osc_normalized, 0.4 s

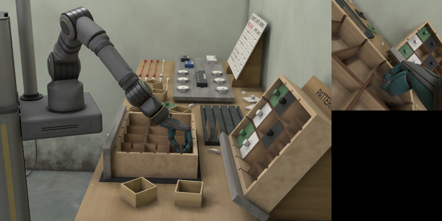R 350 -452 54, 9 -8 -99, 93 -36 12, 0, tips 14 32 103, 18 43 105, 5 44 105. Base. Camera -85 -1601 593, 30 90 -32, 95 -31 1

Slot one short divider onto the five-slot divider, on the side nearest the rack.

[0.001, -0.001, -0.027, 0.000, 0.000, 0.000, 1.00, 0.000, 0.000, 0.000, 0.000, 0.000, 0.000, 0.000, 0.000, 0.000, 0.000, 0.000, 0.000]
